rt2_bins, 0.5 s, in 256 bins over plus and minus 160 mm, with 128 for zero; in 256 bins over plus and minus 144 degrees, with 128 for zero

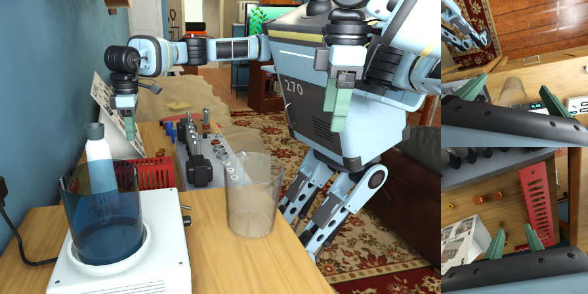R 637 -88 176, 0 0 -100, 22 97 0, 41. L 326 365 332, 1 0 -100, 57 82 0, 110. Base. Camera 722 769 496, -36 -84 -40, -92 39 1

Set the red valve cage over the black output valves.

0 128 128 128 128 128 128 160 128 128 128 128 128 128 0 134 156 131
